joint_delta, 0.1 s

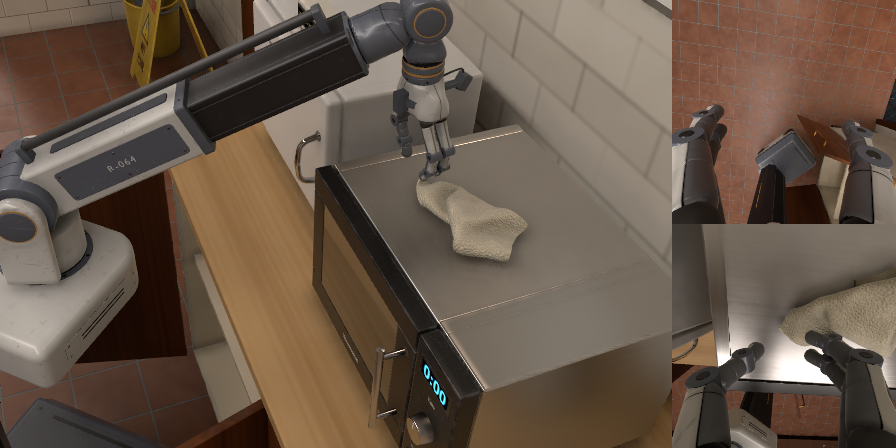R joints 63 117 223 0 -113 64, 321 -695 1252, 3 -6 -100, -59 -80 3, 44, tips 0 -31 145, 12 31 146, -12 31 146. L joints 50 115 192 0 -103 90, 439 634 1224, 13 15 -98, 76 -65 0, 126, tips 0 74 145, 12 -73 147, -12 -73 146. Torso joints 697. Camera -647 -933 1982, 70 27 -66, 39 -92 4

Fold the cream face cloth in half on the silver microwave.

R505486508498500539503t500498501i500500500m500500500
